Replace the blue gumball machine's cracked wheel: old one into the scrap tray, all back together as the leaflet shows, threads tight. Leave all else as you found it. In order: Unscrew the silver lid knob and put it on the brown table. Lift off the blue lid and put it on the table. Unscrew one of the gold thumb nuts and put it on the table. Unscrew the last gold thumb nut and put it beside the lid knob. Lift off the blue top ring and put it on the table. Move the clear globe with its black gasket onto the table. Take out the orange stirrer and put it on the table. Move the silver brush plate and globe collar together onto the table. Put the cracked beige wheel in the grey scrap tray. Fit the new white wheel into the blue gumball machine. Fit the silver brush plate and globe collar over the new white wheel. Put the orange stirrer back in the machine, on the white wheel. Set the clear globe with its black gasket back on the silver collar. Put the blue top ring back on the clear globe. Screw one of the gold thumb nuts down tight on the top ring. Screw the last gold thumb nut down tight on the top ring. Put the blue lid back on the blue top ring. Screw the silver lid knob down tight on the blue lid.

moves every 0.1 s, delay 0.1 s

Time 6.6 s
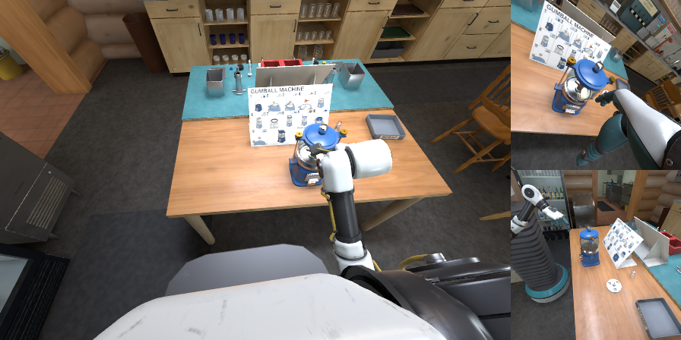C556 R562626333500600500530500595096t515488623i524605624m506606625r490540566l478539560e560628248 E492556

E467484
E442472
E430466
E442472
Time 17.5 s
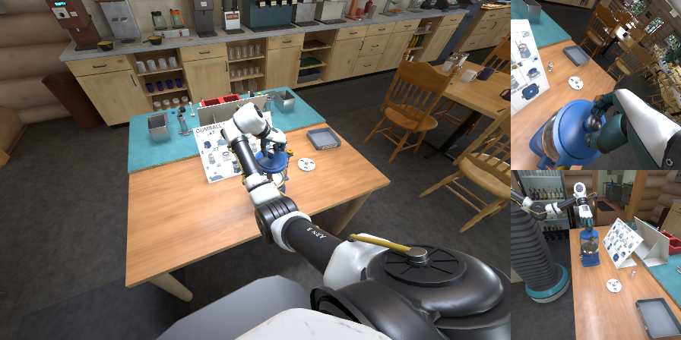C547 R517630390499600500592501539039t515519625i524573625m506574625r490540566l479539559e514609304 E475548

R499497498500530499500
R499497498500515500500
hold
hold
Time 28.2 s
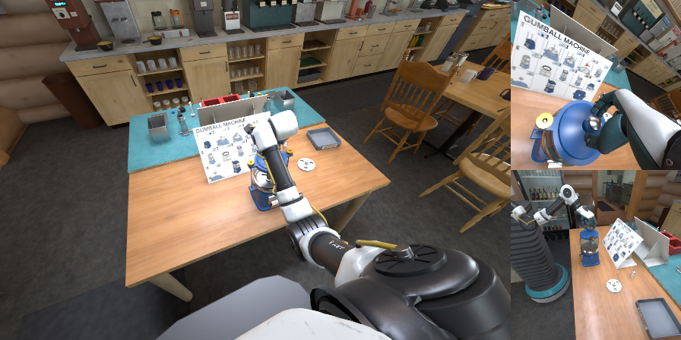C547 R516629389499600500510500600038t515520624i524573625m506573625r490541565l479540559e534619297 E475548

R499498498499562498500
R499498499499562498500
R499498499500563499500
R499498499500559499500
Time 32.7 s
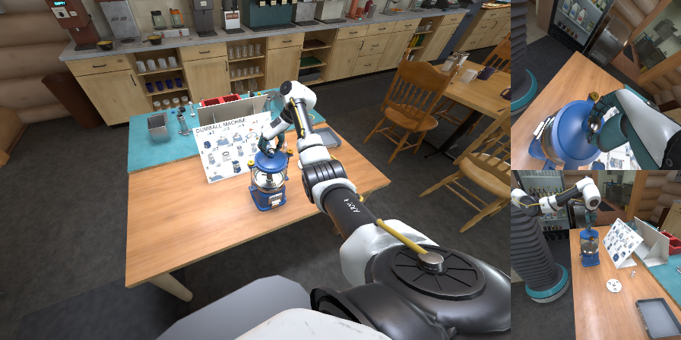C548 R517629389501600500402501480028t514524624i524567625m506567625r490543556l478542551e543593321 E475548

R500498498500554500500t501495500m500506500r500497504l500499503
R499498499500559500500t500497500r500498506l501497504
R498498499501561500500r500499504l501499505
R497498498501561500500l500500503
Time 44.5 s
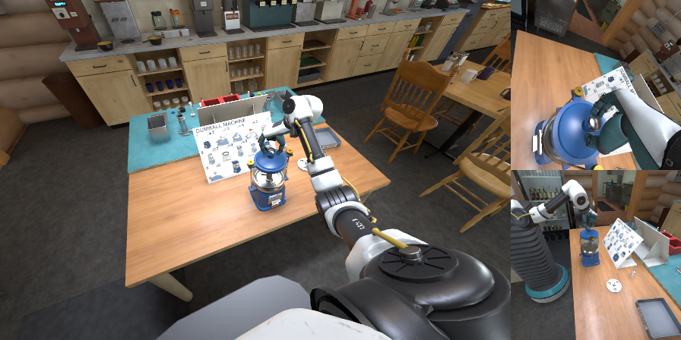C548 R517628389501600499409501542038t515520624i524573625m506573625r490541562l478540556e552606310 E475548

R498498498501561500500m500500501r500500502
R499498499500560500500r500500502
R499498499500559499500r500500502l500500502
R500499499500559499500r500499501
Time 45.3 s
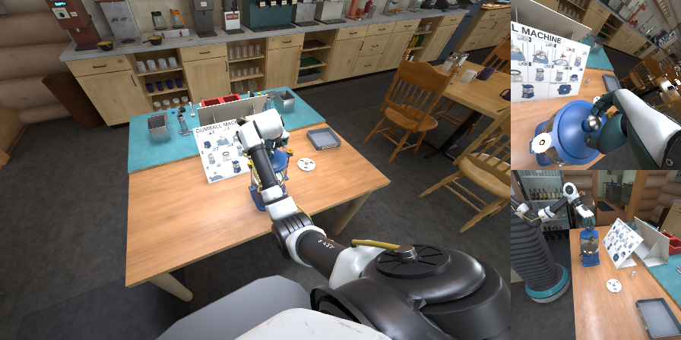C547 R517628389498600500547501588038t515520624i524573625m506573626r490540566l479540559e525617298 E475548

R499498499499563498500
R499497499499560499500
R499497498499549499500
R499497498500535499500
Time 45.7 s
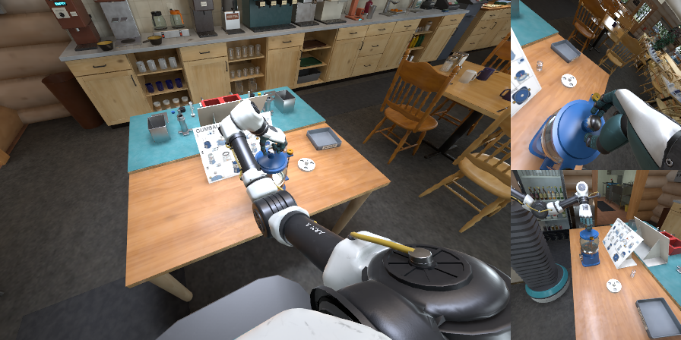C548 R517629389499600500596501527038t515520624i524573625m506573626r490540566l479540559e513605306 E475548

R499497497500518499500
hold
hold
hold
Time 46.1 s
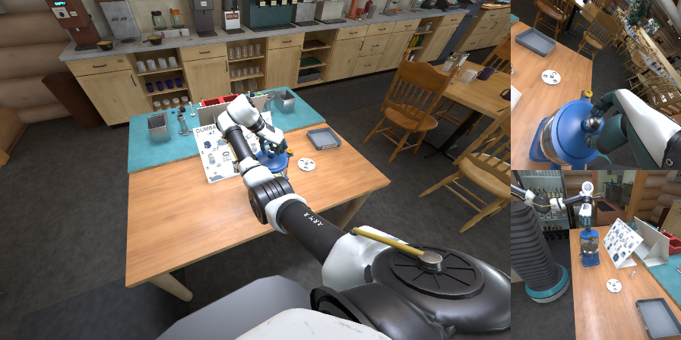C548 R517628389500600500600500504038t515520624i524573625m506573626r490540566l479540559e510598311 E475548

Rt500502500i500499500m500497500
R500499500500499500500t500505500i500496500m500495500
R500499500500498500500m500495499
R500499499500498500500t500504500i500496500m500495499
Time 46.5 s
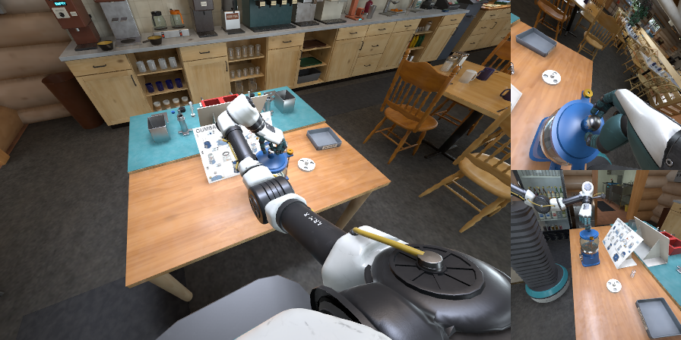C548 R517628389500600500600500505033t515523624i524571625m506570626r490540566l479540559e510598312 E475548

R500498498500498500500t500504500i500496500m500496500
R499498498500495500500
R499498499500477500500t500499500i500501500m500501500
R499499499500457500500t501517495i499493498m500493496r500500498l500500499
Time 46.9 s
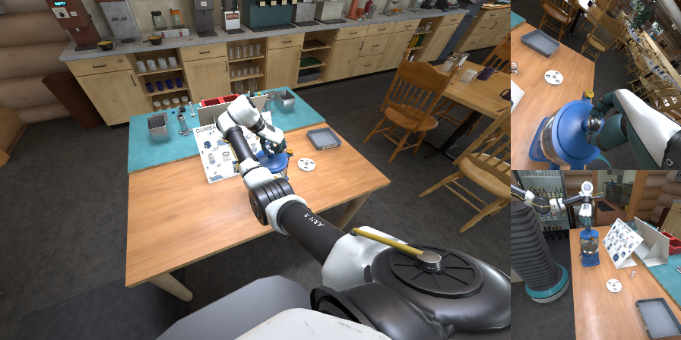C548 R517628389500600500599500511027t515525624i524567625m506567626r490540566l479540559e510599311 E475548

R500499498500443500500t503532488i498485496m500484493r500500497l500500497
R501498497501439500500t504538483i498481494m499481492
R501497498501438500500r500500497
R500497499500438500500t503535485i497481494r500500497l501500498
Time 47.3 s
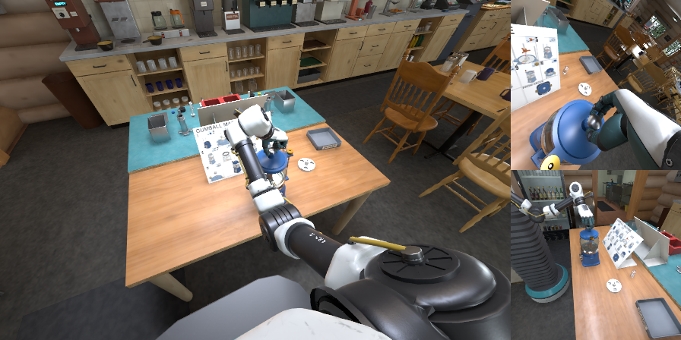C547 R517629389500600500566500575022t516529623i524566625m505565624r490540563l479540557e517612301 E475548

R499497499500437500500t501531487i497483494m501485493l501501498
R499498499500438500500t500526490i498486496m501487495r500500497l501501498
R499498499500438501500t500521493i499489497m501490496r500500497l500500498
R498498499500440501500t499517495i499492498m500492497l500500498
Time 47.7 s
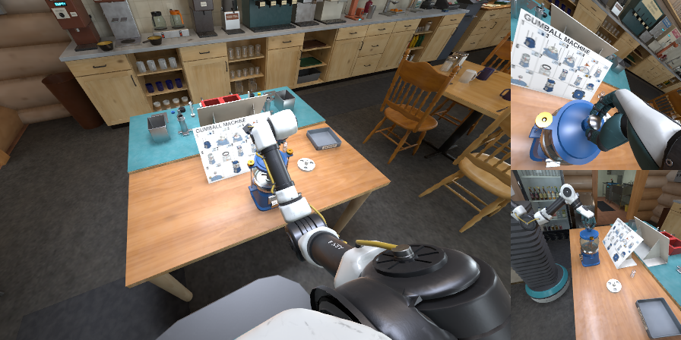C547 R517629389501600500489500599022t516528624i524566625m506565625r490540560l479540554e533619297 E475548

R498498499499439501500t499513496i499493498m501494498r500501497l500500498
R499498498499438501500t499511497i499494498m501495498l500501498
R499498499499439501500
R499498499500440501500t500515496i499493498m500492497r499501499
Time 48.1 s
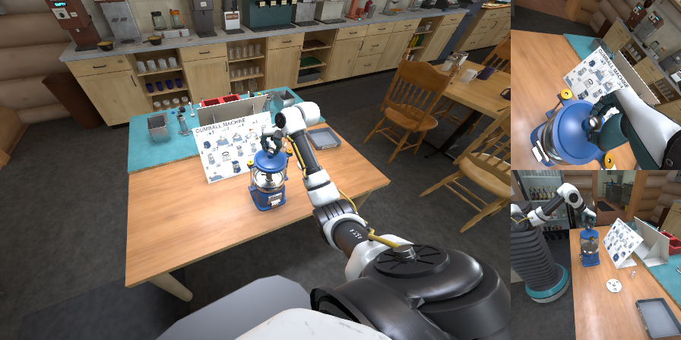C548 R516628389501600499420501560024t515527624i523566625m506566625r491541557l479541552e551612304 E475548

R498498498500444501500t501522493i499489497m500489496r499502499
R499498498500447501500t502526491i499488497m499488496
R499498498500451501500l500501499
R499498498500460500500
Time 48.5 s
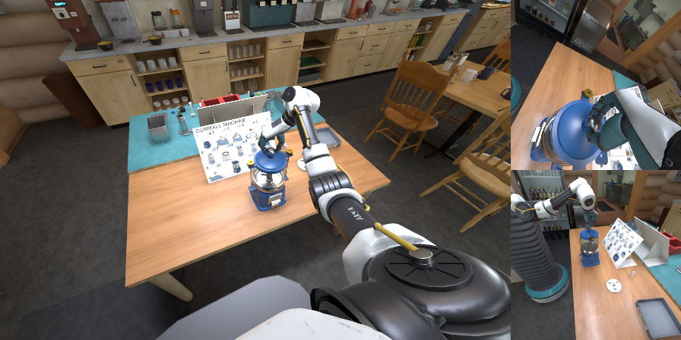C548 R516628389500600500401500489023t515527624i524565625m506564624r490542556l479541551e547599317 E475548

R498498498500470500500t502524492i498489497
R498498498500484499500t501522493i498490497m501491496
R499498497500494499500t500520494i498492498m501492497
Rt500518495i499493498m501494498
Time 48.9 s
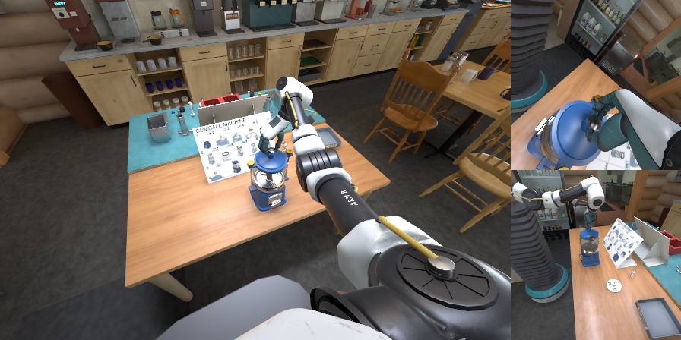C548 R516628389500600500410500456023t516527624i524565625m506564625r490542556l478542551e538586325 E475548

Rt500516496i499494498m500494498
Rt500514496i499495498m500495498
Rt500506498i499498499m500498499
R499498498500502500500t500500499i500501500m500501500
R499498498500513500500t500498500i500503500m500502500
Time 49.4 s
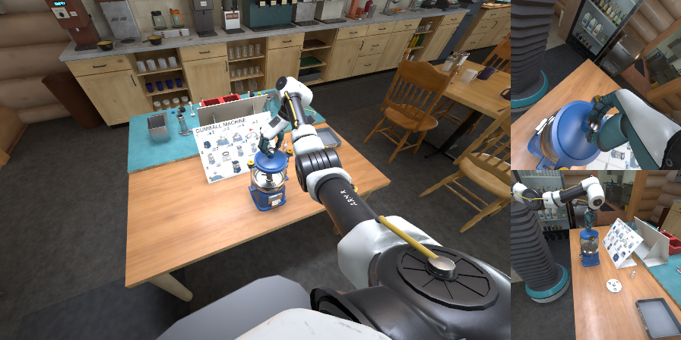C548 R516628389500600500410500456025t515526624i523566625m506565625r490542556l478542551e538586325 E475548

R500498498501527499500t500497500i500505500m500505500
R501499497500537499500t500495500i500507500m500508500r500498502l500499501
R500499497500544500500t500495500r500498506l501498505
R500499498500551500500t500497500r500500505l500498504
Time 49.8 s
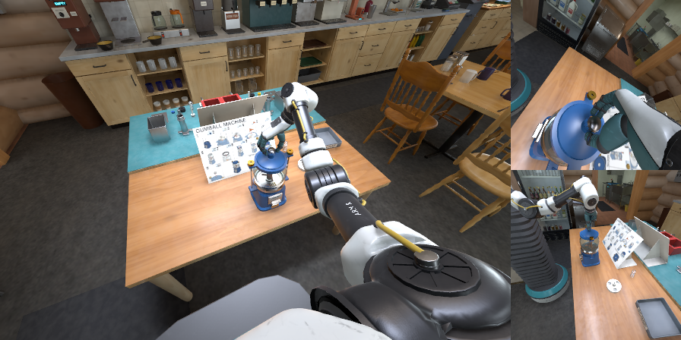C548 R517628389501600499400501490035t515521624i523572625m506571625r490541557l478542551e545595319 E475548

R499499498501557500500r500500504l501498504
R499498499501561500500t500501500r500500502l500499504
R498498498500561501500r500500502l501499504
R498498498500561501500r500500502
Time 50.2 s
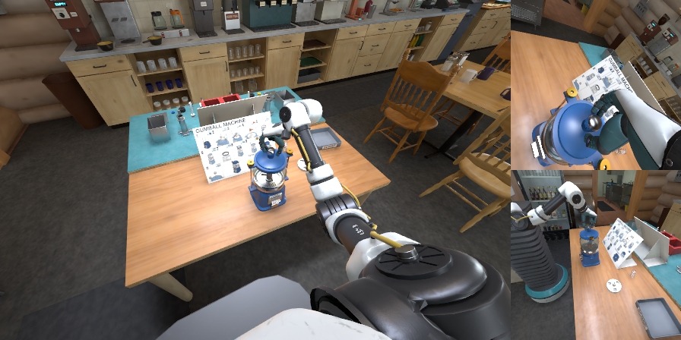C548 R516628389501600499421501562039t515519624i523573625m506573625r490541562l478539557e552610307 E475548

R498499499500560500500r500500502
R499499499500560499500r500500502l500500501
R499499499500560499500
R499499498500561499500r500500501
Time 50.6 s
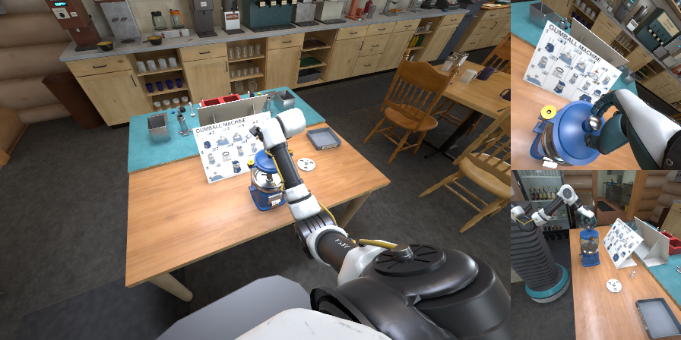C547 R516628389499600500490500599039t515520624i523573625m506573625r490541565l479539559e539618298 E475548

R499499498499562498500r500499501
R499499498499562498500
R499498499499562498500
R499498499499562499500
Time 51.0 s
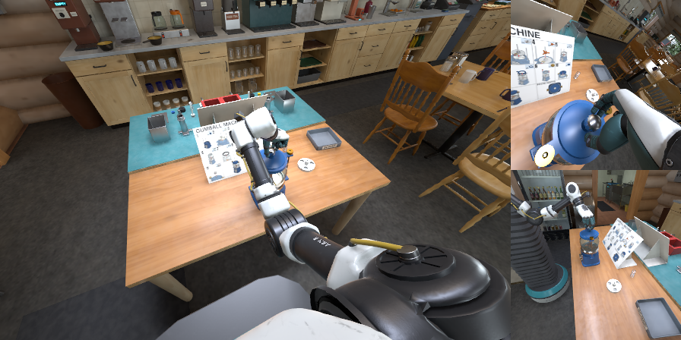C547 R517628389499600500566501575038t515520624i523573625m506573625r490540566l478539560e520615299 E475548

R499497499499558499500
R499497498499548499500
R499497498500534499500
R500498497500518499500
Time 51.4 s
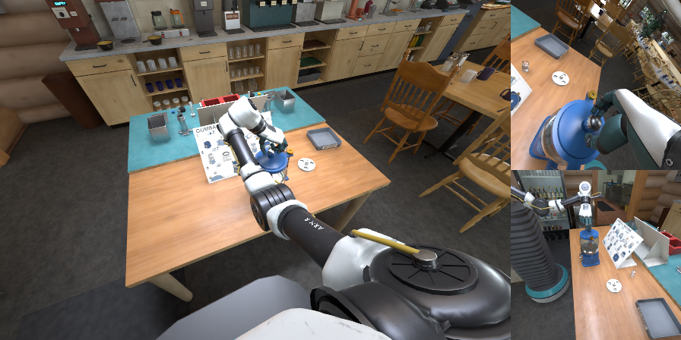C548 R517628389499600500599501514038t515520624i523573625m506573625r490540566l478539560e511602309 E475548

hold
R500498498
hold
Rt500503500i500498500m500497500
